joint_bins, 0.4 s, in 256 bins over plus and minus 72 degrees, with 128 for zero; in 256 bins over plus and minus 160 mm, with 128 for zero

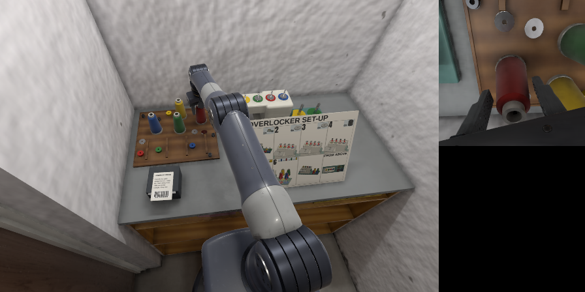R joints -11 87 15 1 70 -5, 764 139 85, 13 4 -99, -27 96 0, 58. Torso joints 591. Base. Head -7 54. Camera 15 145 817, 58 -8 -81, -13 -99 0

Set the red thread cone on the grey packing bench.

128 128 127 128 129 128 31 128 128 128 128 128 128
